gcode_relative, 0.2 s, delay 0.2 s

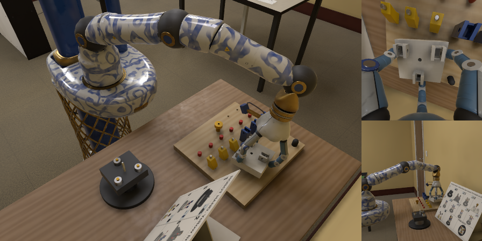R 647 156 74, -8 -24 -97, 29 93 -25, 94, tips 0 -61 147, 50 31 147, -38 23 146. Base. Camera 873 -322 704, -54 45 -71, 66 75 -2

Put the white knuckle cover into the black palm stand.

G91 G1 X-18.9 Y-27.3 Z26.6 A1.4 B-4.2 C-15.4 S78.7
